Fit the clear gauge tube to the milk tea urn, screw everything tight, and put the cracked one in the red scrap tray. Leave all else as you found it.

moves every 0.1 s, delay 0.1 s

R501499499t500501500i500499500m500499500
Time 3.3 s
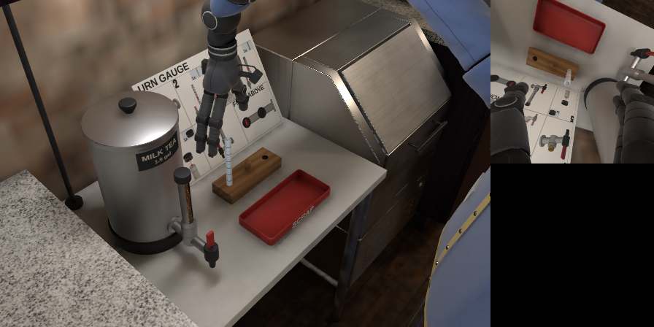C541 R485661472500600500457500410152t500408677i515590678m485590678e569570542

R501494494500502500500t500509500i500491500m500491500e501494496
R502487487500506500500t500512500i500488500m500488500e504482488
R503480478500510500500t500511500i500489500m500489500e506471478
R503475470500513500500t500509499i500490499m500490499e507464469
R501472463500516500500t500507499i500489499m500489499e508459461
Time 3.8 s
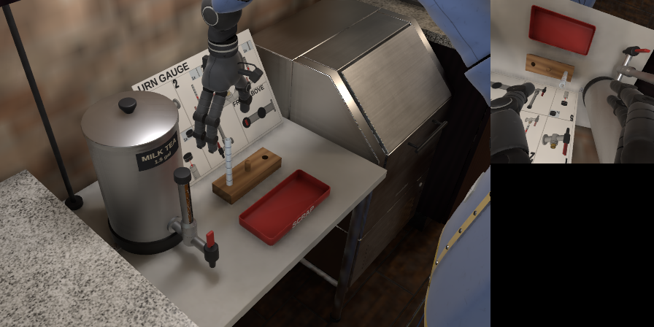C541 R486656466500600500447500415134t500421677i515577679m485577679e571562536

R499471460500517500500t500506500i500489500m500489500e509457455
R496474458500518500500t500506500i500488500m500488500e506463454
R492478455500518501500t500507500i500488500m500488500e498476458
R486484456499518501500t500508500i500488500m500488500e492484459
R481489457499518500500t500508500i500488500m500488500e484493461
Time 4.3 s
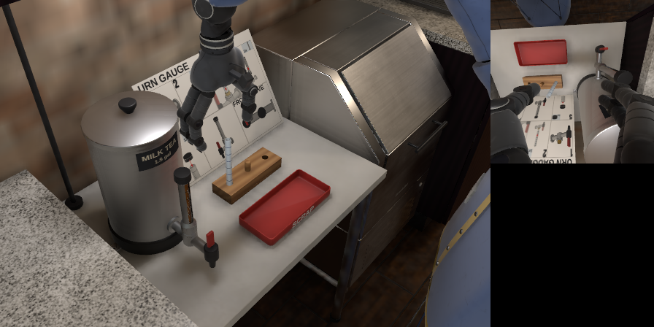C541 R484643444500600501422500437106t500431677i515560678m485560678e573541512

R478494458500517500500t500509500i500488500m500488500e476503466
R477501460500516501500t500509500i500488500m500488500e471510471
R478504468500514501500t500509500i500488500m500488500e475511476
R481505477499511501500t500509500i500495500m500495500e479511482
R488504486499507501500t500510500i500495500m500495500
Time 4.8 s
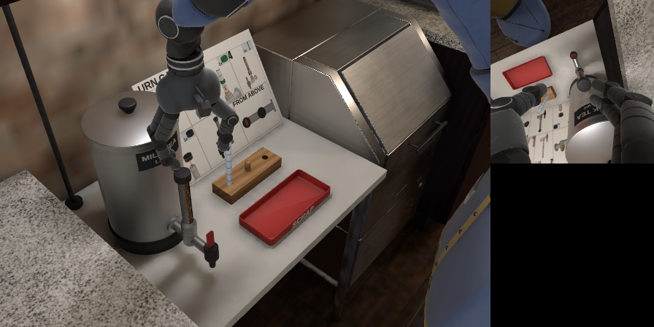C541 R472642424500600501407501463076t500444677i515543678m485542678e562541492

R495501494t500512500i500496500m500496500
Rt500512500
Rt500503500i500496500m500496500
R501499499t500511498i500489498m500489498
Rt500503500i500498500m500498500
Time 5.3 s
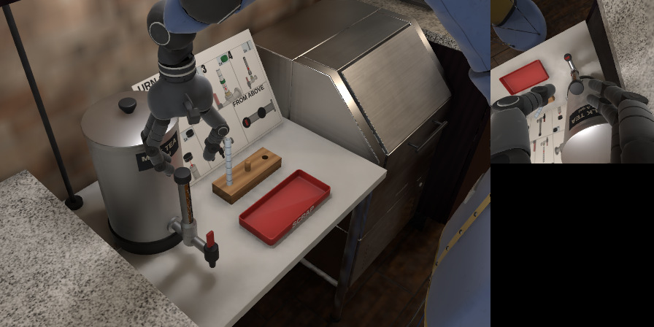C541 R469643422500600500406500467058t500457677i515537678m485537678e559543490

Rt500511498i500494499m500494499
R501498498t500499501i500505501m500505501
hold
hold
R501499498
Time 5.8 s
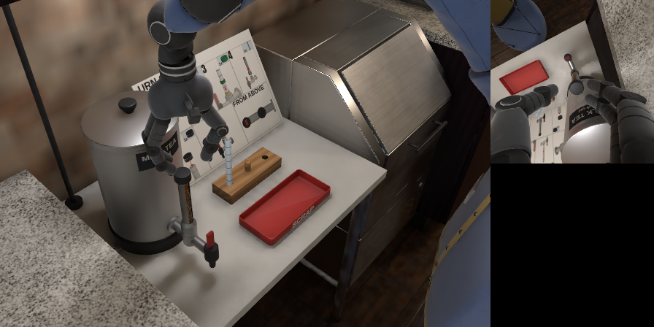C541 R469643422500600500406500467051t500462677i515536678m485536678e559543490

Rt500499500
R500500499
R496506501500501500500
R493514503500502499500
R493523504500502499500
R495528503501503500500
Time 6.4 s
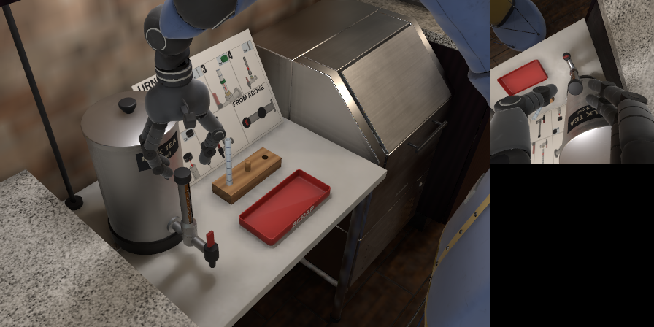C541 R467647423500600500405500469053t500461677i515537678m485537678e557545490

R498529501e488515507
R501526499e490513507
R501520498e491511506
R501514497e493509504
R500507498
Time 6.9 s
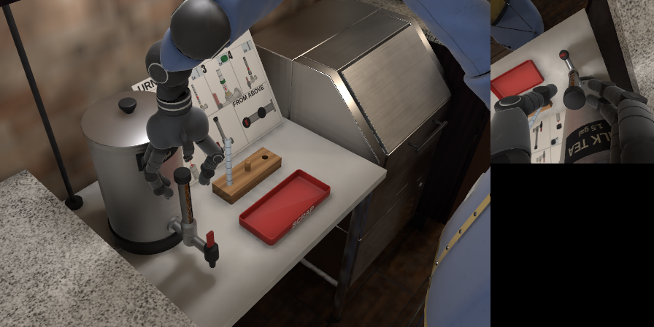C541 R466661424500600501404500471053t500461677i515537678m485537678e551552494

hold
hold
Rt500501500i500499500m500499500
Rt500509500i500491500m500491500
Rt500512500i500488500m500488500
R500499498t500512500i500488500m500488500
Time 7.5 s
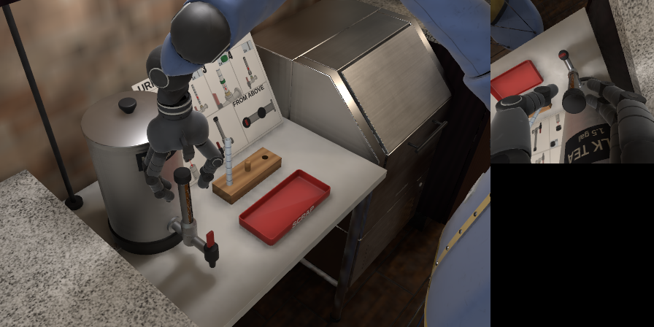C541 R466662424500600500404500471045t500465677i515533678m485533678e551553494

Rt500512500i500488500m500488500
Rt500512500i500488500m500488500
Rt500503499i500498499m500498499
Rt500511496i500492497m500492497
Rt500519491i500486494m500486494
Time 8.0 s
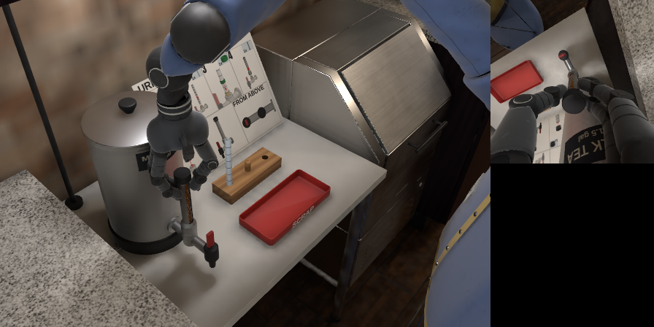C541 R466662424500600500404500471017t500479677i515519678m485519678e550553494

Rt500526487i500480492m500480492
Ri500484493
Rt500525488i500482493m500488496
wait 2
R500498498500494500500
R500498498500487500500
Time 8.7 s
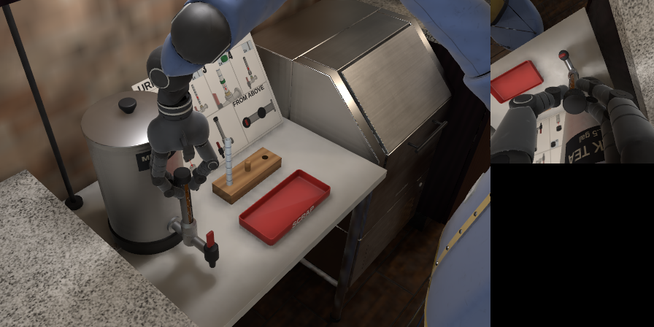C541 R467662424500600500404500471008t500483675i515515676m485512676e550553494

R500498498500483500500
R500498498500479500500e503494494
R500499498500475500500i500481492m500490496e505492492
R500499498500472500500e505492491
R500498498500468500500e505491491
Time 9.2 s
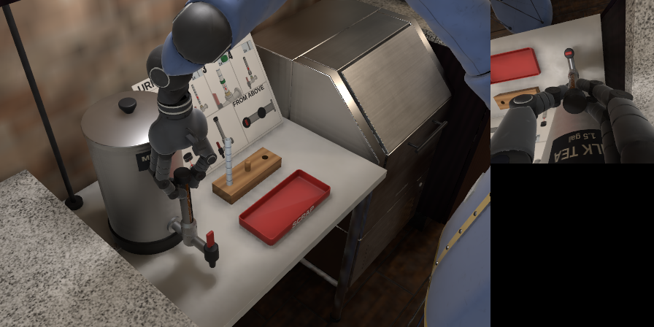C541 R466662424500600500418500442008t500483675i515516677m485511676e553550492

R500498498500465500500e506490489
R499498498500463500500e506490488
R499498498500462501500e506490488
R500498498500462501500e507489487
R500498497500465500500
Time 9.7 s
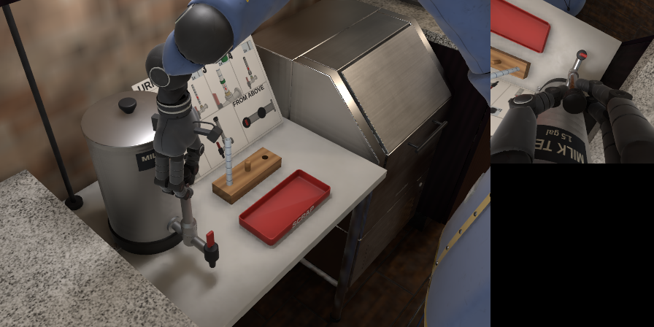C541 R466662425500600500468500405008t500483675i515515677m485512676e557545487

R500498497500478500500
R500498497500491500500
hold
hold
R501499498
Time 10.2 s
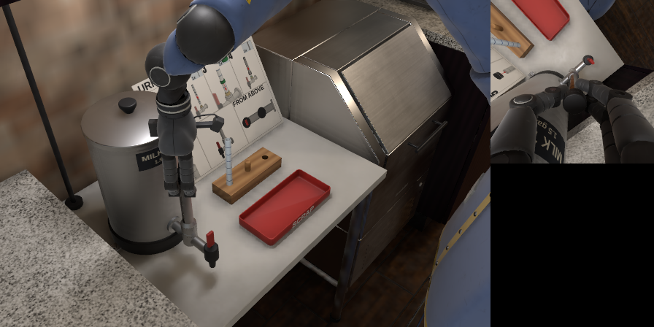C541 R466662425500600500501500400008t500483675i515514677m485512676e559542484

hold
hold
R500499498
R501499499
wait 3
Rt500523489
R501499497t500511495i500491496m500495498
R501499497501501500500t500499500i500500501m500500501
R501499497501503500500t500499500i500502500m500502500
R501499497500507500500t500498500i500503500m500503500
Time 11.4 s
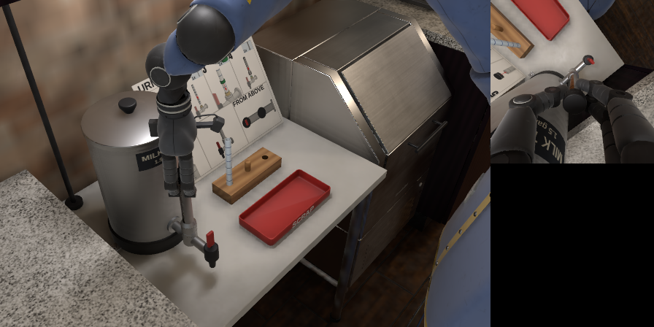C541 R466662425500600500500500400010t500481676i515515677m485513677e559542484

R501500498500521500500t500498500i500504500m500505500
R501500499500537500500t500492500i500510500m500513501e490513513
R500499499500546500500t500480500i500519501m500524501e488515514
R500496498500546500500t500474500i500525501m500528501e489515512
R498487495500529500500t500472500i500528501m500529501
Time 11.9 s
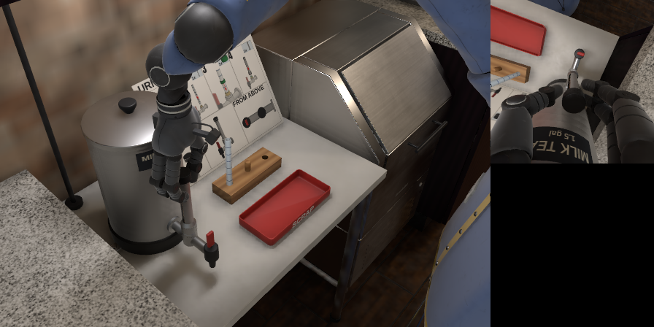C541 R466662424500600500445500416039t500467676i515529678m485529677e555546489

R496477491t500477500i500525500m500524500
R493477482501502500500m500516500
R490485478t500493500
R481493486
R475497499
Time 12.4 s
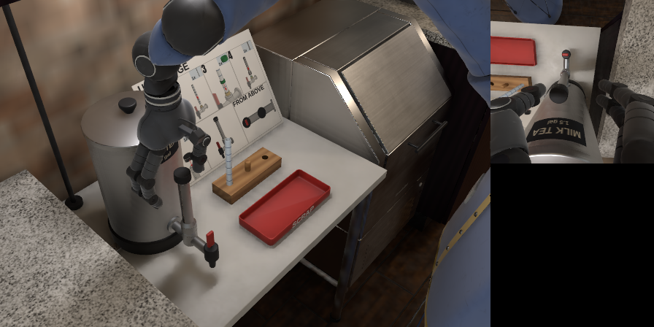C541 R462653417500600500431500427095t500440676i515557678m485558678e554546483

R478499503i500501500e491506485
R483499500t500505501e493504487
R488498494500499501500t500506501
R491498491t500507501
R494499489t500509500
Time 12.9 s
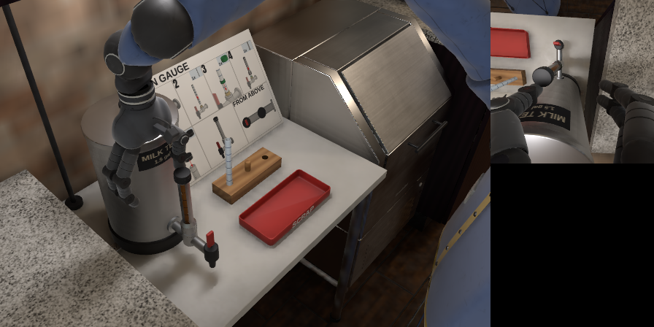C541 R452653418500600500432500427101t500434676i515558678m485558678e550548475

R497500486t500510500
R503500483t500509500
R509500482t500507500
R514500482
R515500485t500494501
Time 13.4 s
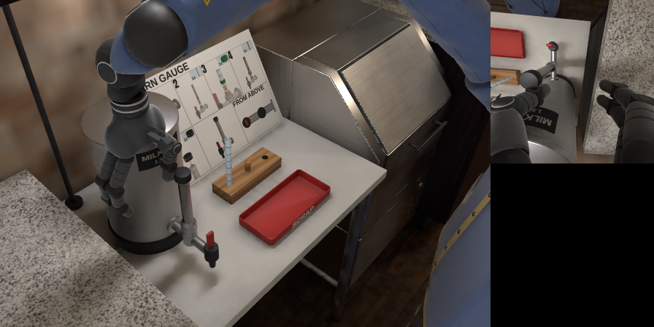C541 R451653412500600501434500425085t500451676i515558678m485558678e548549470

R515500491t500490501
R514501496t500489501
R514501500t500487500
R514500504t500486500e505497512
R512499508t500485499
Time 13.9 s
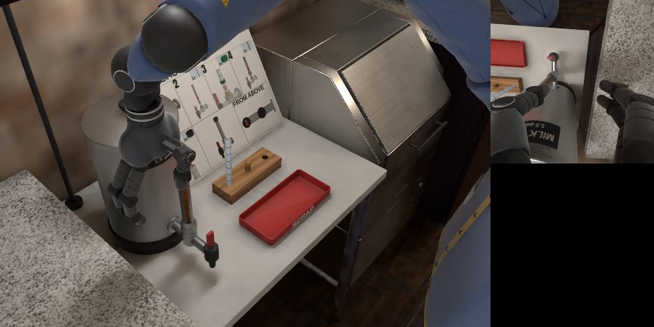C541 R458653407500600501432500427087t500448677i515558678m485558678e549548472

R509499512t500484499
R505500515t500487499
R500499516
R497499514
R495499511t500501500
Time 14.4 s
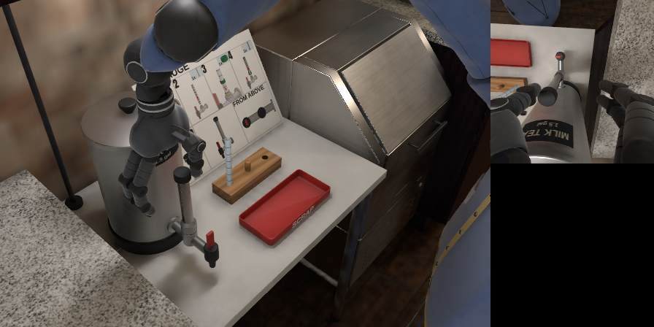C541 R460653414500600500431500427105t500431676i515558678m485558678e552547478

R497499506t500504500
Rt500505500
R501498499t500506500
Rt500507500
R499498499t500508500
R495498501t500508500
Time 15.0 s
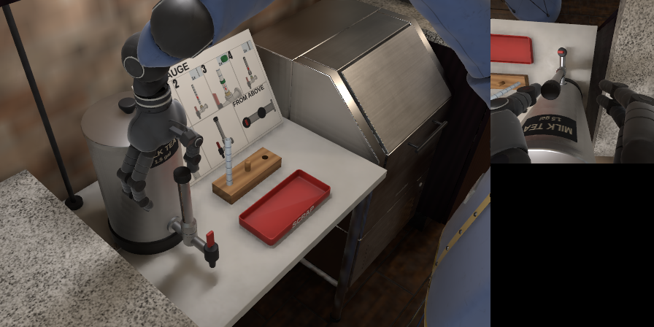C541 R459653417500600500432500427102t500434676i515558678m485558678e552547480

R490498503t500509500
R486498502t500510501
R486498498t500511501
R488499494t500512501
R490499490t500512501
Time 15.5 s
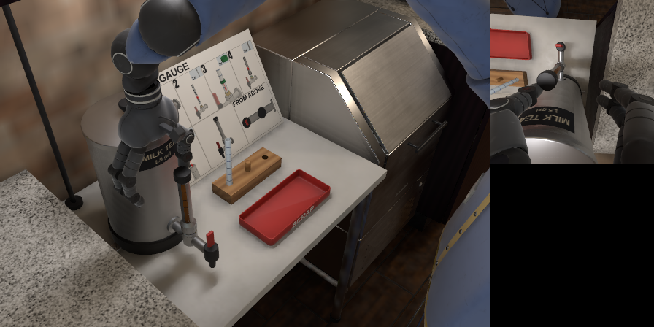C541 R454653419500600500432500427100t500436676i515558678m485558678e550548477

R493499486t500512500e494503485
R498500483t500512500
R503500482t500508500
R507500483t500502500
R510500485t500496500
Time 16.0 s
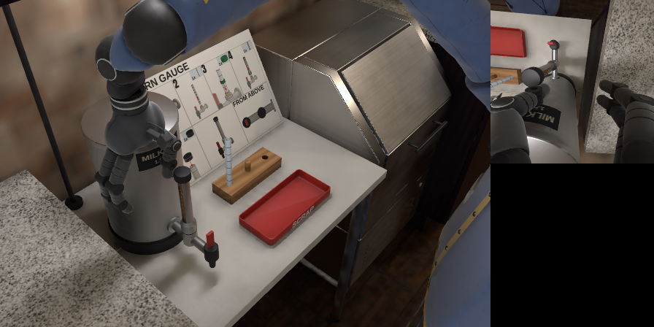C541 R450653413500600500433500425085t500450676i515558678m485558678e548549470

R512500488t500493500
R513500492t500491500
R514500495t500489500
R515500499t500488500
R514500503t500486500
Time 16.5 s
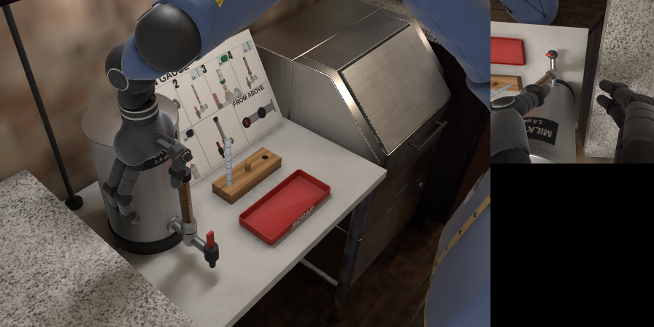C541 R456653407500600500432500426086t500450676i515558678m485558678e549548471

R512500507t500485500
R509499510t500485500
R504499513t500488499e504498509
R499499515
R495499514t500497500
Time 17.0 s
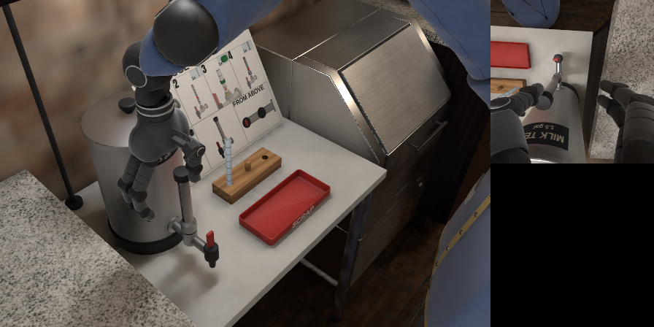C541 R461653411500600500431500427101t500434676i515558678m485558678e551547477

R493499513t500502500
R491499510t500505501
R489498507t500507501
R488498503t500508501
R487499499t500509501
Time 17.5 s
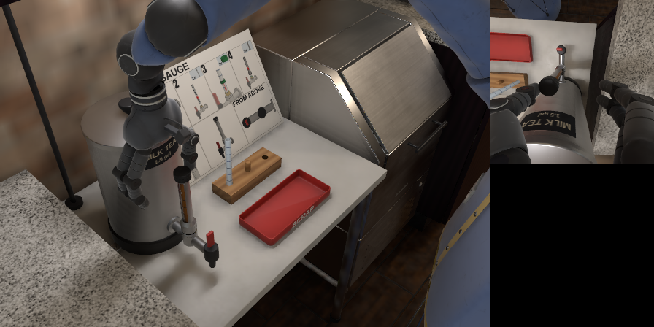C541 R457653418500600500432500427104t500432676i515558678m485558678e551547479

R489499495t500510500
R491499492t500511500
R495499488t500511500
R498499484t500511500
R503499482
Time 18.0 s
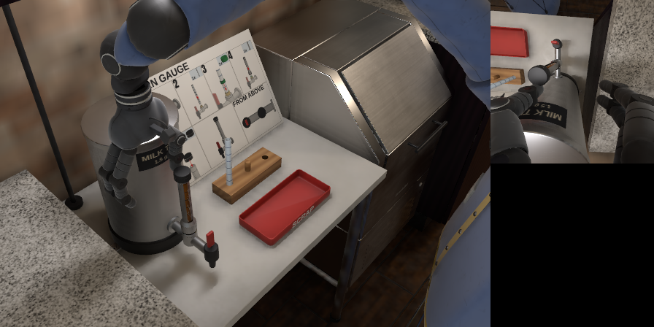C541 R451653417500600500432500426099t500437676i515558678m485558678e549549474

R508499481
R512499483t500500501e499500496
R514500487t500494501e501500501
R515500492t500491501e501500506
R516501496t500489500e502500509
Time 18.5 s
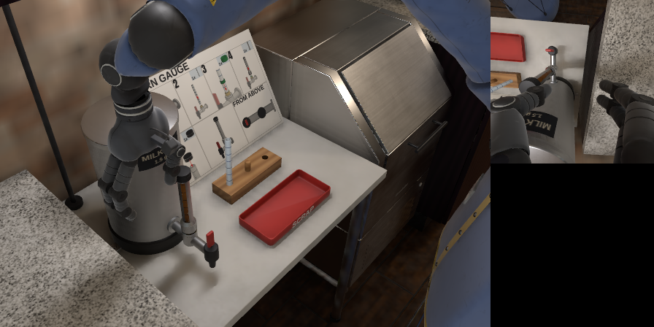C541 R453652409500600501433500426084t500451677i515558678m485558678e549548470

R516500500t500486500
R515500504t500484500
R511500507t500490500
R508500508t500499500
R504499510t500503500
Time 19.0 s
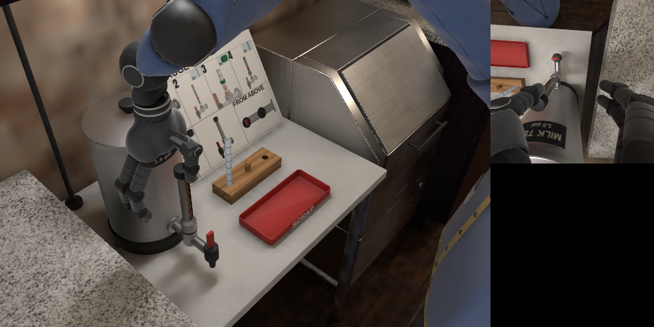C541 R460653410500600500432500427099t500437677i515558678m485558678e551547475

R501498511
R497499511
R494499510t500501500
hold
R499499501t500501500
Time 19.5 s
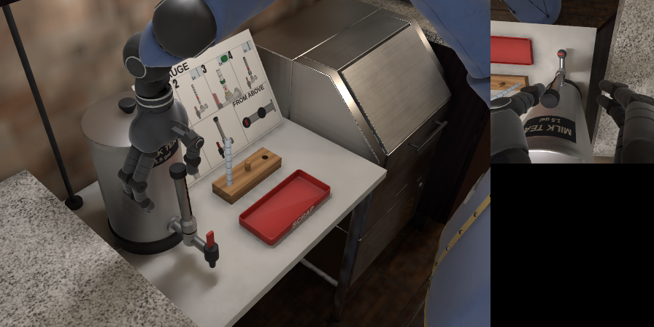C541 R460653416500600500432500427096t500439677i515558678m485558678e552547480

hold
hold
Rt500501500
R503498501500503500500t500500499i500491500m500491500
R507498506499508501500t500499500i500488500m500488500
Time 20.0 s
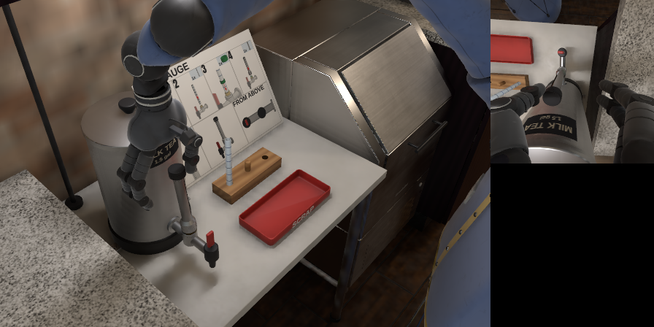C541 R459653416500600500432500427096t500440677i515558678m485558678e552547480

R511499510499512502500t500499500i500488500m500488500
R513500512499513501500i500488500m500488500e505502524
R513500511499513501500i500488500m500488500e506502523
R513500510499513501500t500510500i500496500m500496500
R510500508499510501500t500505500i500498500m500498500
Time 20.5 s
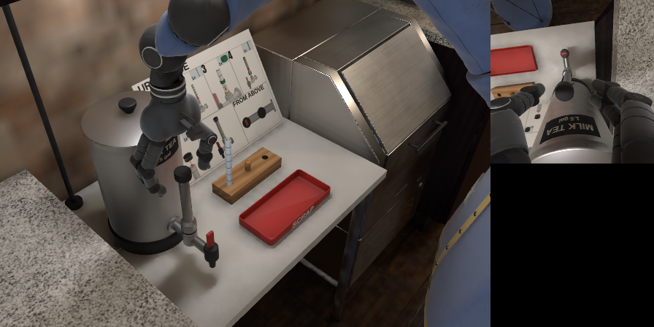C541 R464653422497600498418497442081t500439677i515542678m485542678e555547491

R505499503t500511500i500497500m500497500
R501499499500501500500t500512500
Rt500512500
Rt500512500
Rt500508499i500492499m500492499
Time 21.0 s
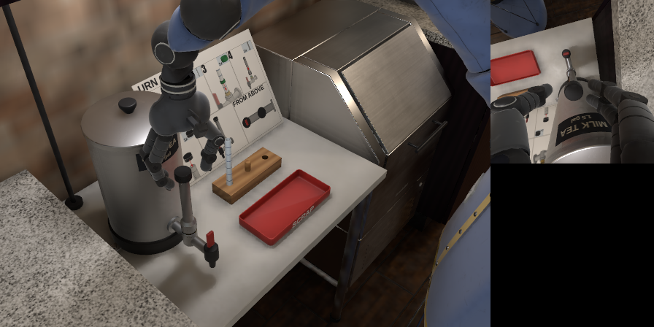C541 R467653424496600498413495450060t500454677i515537678m485537678e556548496

Rt500501500i500498500m500498500
Rt500507500i500491500m500491500
Rt500511500i500489500m500489500
R500499498i500489500m500489500
Rt500512500i500495500m500495500
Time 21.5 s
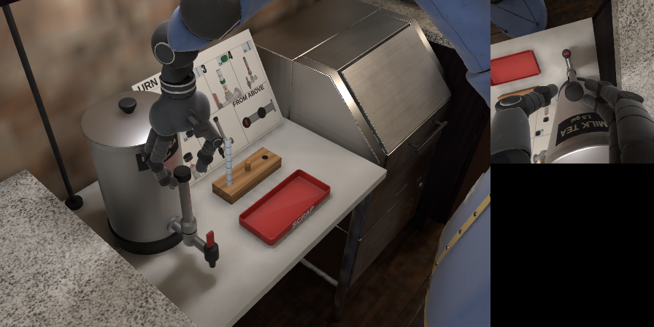C541 R467653424496600498413496450041t500465676i515529678m485529678e556548496

Rt500504500i500496500m500496500
R500499499t500504500
Rt500503499i500496499m500495499
Rt500511496i500492497m500491497
Rt500517493i500488495m500487495
Rt500516494i500489496
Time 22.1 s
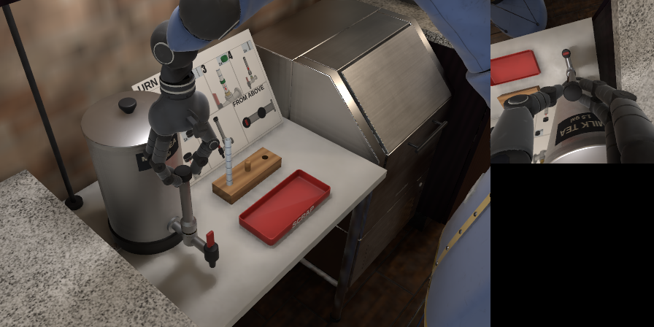C541 R466653424496600498414496450024t500475676i515521677m485522678e556548496

Rt500516494i500488496m500486495
Rt500515495i500489497m500487496
Rt500511497i500493498m500491497
hold
R501498499500497500500
R501497499500490500500
R501497499500484500500
R500496499501482500500
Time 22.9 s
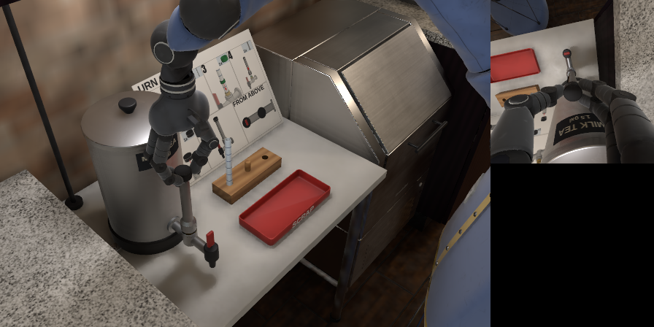C541 R467653424496600497417495444023t500475676i515520677m485522678e557548496

R500496499500481500500t500514495i500491497m500489496e504493493
R501495498500482500500t500515494i500490497m500488496
R501495500500482500500t500516494i500489497m500487496
R500496499500481500500
R499497499500484500500
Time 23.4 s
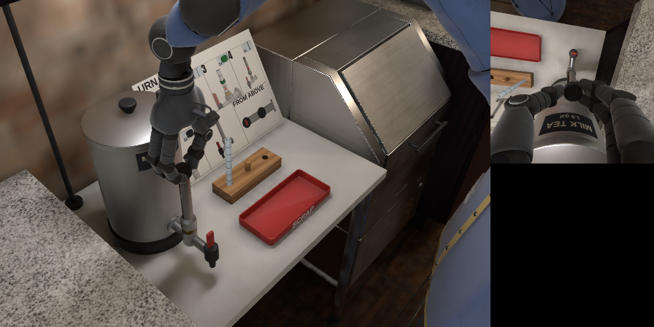C541 R467651424498600496441496420023t500476676i515520677m485522678e559544493

Rt500515495
Rt500514495i500492497
Rt500513495i500495498
Rt500512496i500496499m500488496
Rt500511496i500497499
Rm500487495
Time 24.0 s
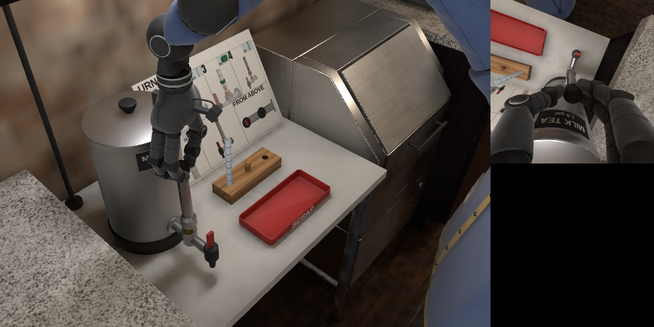C541 R466651424498600496453496412021t500476676i515517677m485523678e560543492

hold
R501496499500499500500i500497499
R501488499
R501479499
R500469498e510488488
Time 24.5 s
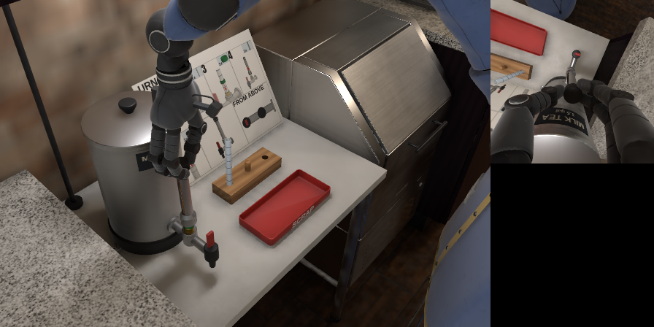C541 R466648425498600496453495412022t500476676i515517677m485523678e561542492

R500461498e513484483
R500453498e515482479
R500449498e516481476
R501445497
R502444499501501500500
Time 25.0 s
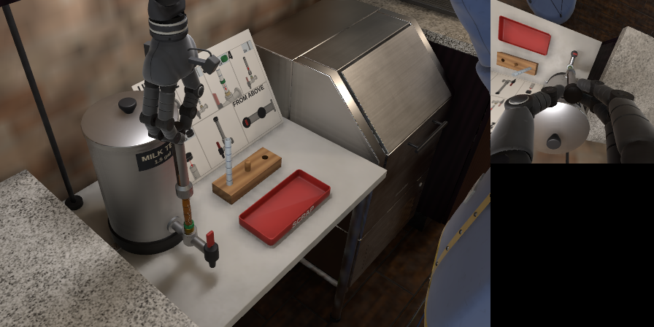C541 R466624424498600496453495412022t500476676i515517677m485523678e569533483

R504448506501502500500
R509461517501503500500
R516484532500504500500e519491515
R522505543500505500500e519497538
R527514547500505499500e519501548
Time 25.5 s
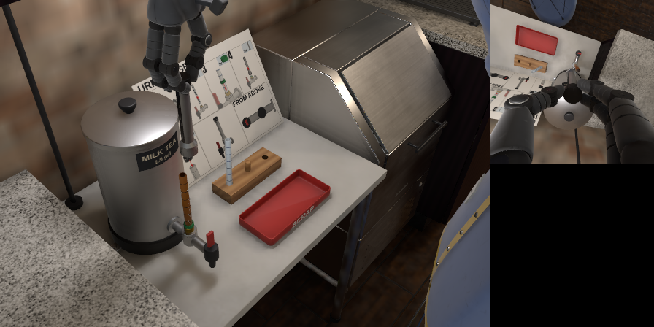C541 R471606434497600496449495414022t500476676i515517677m485523678e580525478

R530518543500505499500m500485495e520504549
R533522539501506500500e522506551
R534525536501506500500e522509550
R532528535501505499500e520512547
R531530534500505499500e519514545
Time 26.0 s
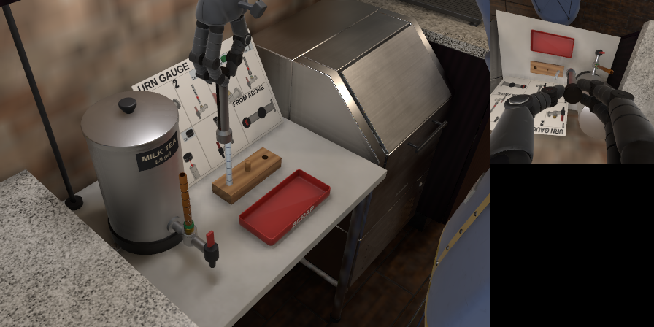C541 R488619458497600496440495420022t500476676i515517677m485523678e593527506

R531530531500505499500e519514543
R531529530501505500500e520514540
R531529529501505500500e521516538
R531528529500505499500e522517536
R531528529500505499500e522517535
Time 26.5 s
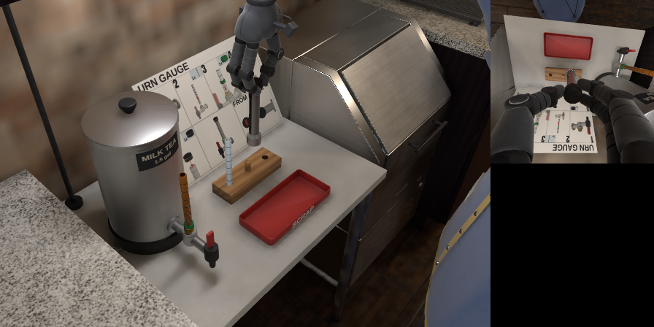C541 R504636475497600497433495426022t500476676i515517677m485523678e605535530

R531528528501505500500e522517533
R532529529501505500500e524519533
R533530530500506499500e525521532
R533531531500506499500e526522532
R531533528501505500500e524523530
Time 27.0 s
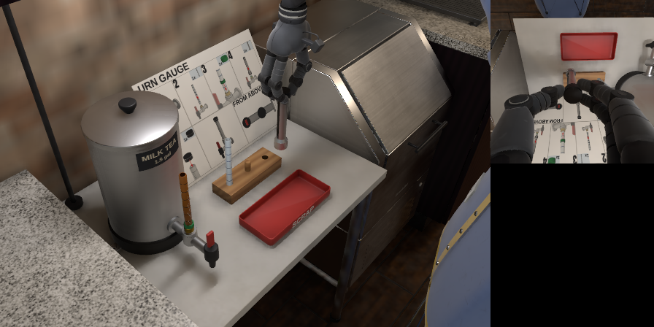C541 R522653493497600497425495433022t500476676i515517677m485523678e618545548

R529535524501505500500e521523527
R524534518500504499500e514522523
R514529510500503499500e504520518
R506524504501502500500e495522518
R502517501e493522516
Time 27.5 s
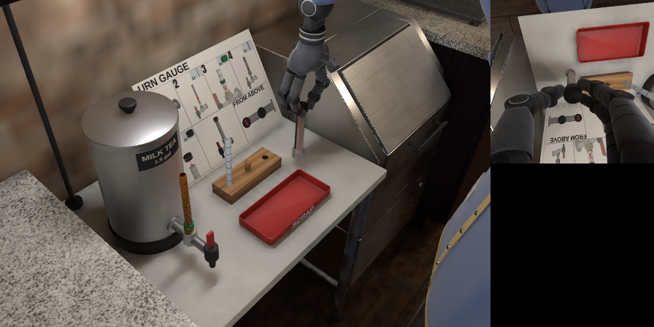C541 R533671503497600497421496439022t500476676i515517677m485523678e627556561

R501509500e495516512
hold
R501499498
hold
hold
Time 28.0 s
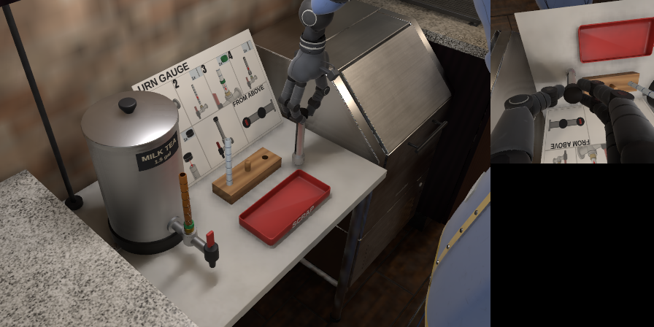C541 R534675504496600498421496439022t500476676i515517677m485523678e624562566

hold
hold
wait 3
R501500499
R501502499
R501503499
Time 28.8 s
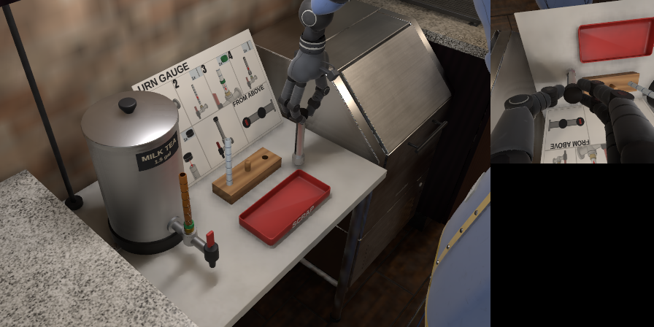C541 R534676504496600498421496439022t500476676i515517677m485523678e624562566

R501504499
R501503499
R501503499
hold
R500498499i500498500m500484494
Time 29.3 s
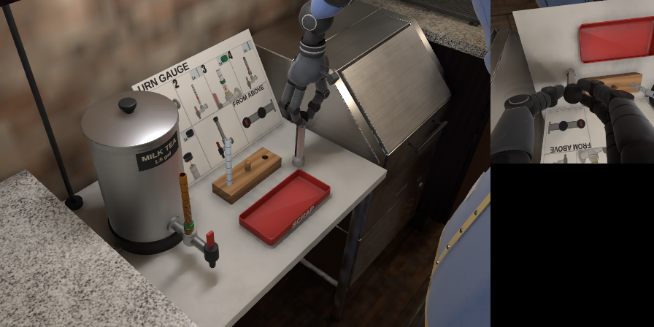C541 R534678504496600498421496439022t500476676i515517677m485523678e624564567

R500498499
hold
hold
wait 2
R500499498500501500500t500507498i500498499m500489496
Rt500502499i500499500m500497499
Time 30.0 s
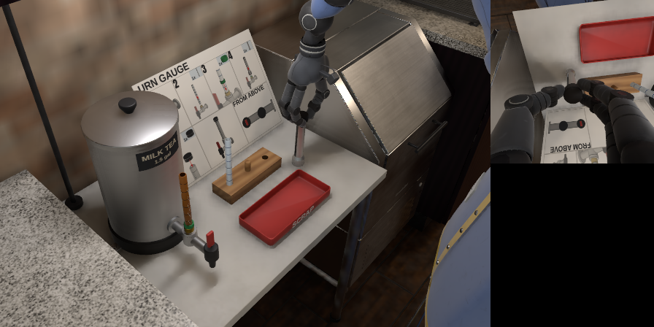C541 R534678504496600498421496439022t500476676i515518678m485523678e624564567

Rt500499500i500501500m500501500
R501497499t500498500i500503500m500502500
R501493499t500497500i500504500m500503500
R500487498t500496500i500506500m500504500
R498479495500499500500t500490500i500514500m500509499
